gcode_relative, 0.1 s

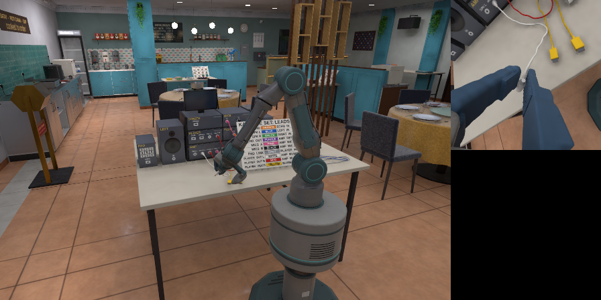R 224 377 915, 74 9 -67, -47 -64 -61, 10. Base. Camera -1010 593 1511, 92 -18 -36, -19 -98 -1

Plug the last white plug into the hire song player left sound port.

G91 G1 X9.0 Y0.3 Z5.0 A2.8 B0.6 C-2.5 S0.0
